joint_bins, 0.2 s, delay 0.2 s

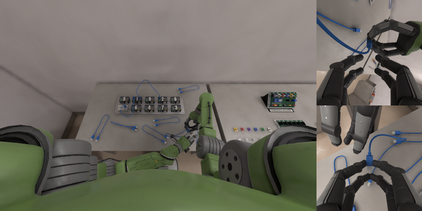R joints 15 -24 74 35 71 -151 -11, 337 -232 87, -45 26 -86, 49 87 0, 8, tips 19 -11 145, 18 13 145, -18 6 145, -18 -3 146. L joints -76 -19 8 100 -25 -38 -118, 267 -231 116, 50 -73 -46, 43 -25 87, 27, tips 19 21 146, 18 -21 147, -18 -22 147, -18 21 147. Torso joints 819. Base. Head 0 60. Camera 98 -1 849, 49 0 -87, 0 -100 0

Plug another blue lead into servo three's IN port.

128 128 128 128 128 128 128 0 128 128 128 128 128 128 128 128 128 128 128 128 134 128 130 127 141 129 113 54 128 128 128 128 128 128 128 128 128 128 128 128 128 128 128 128 128 128
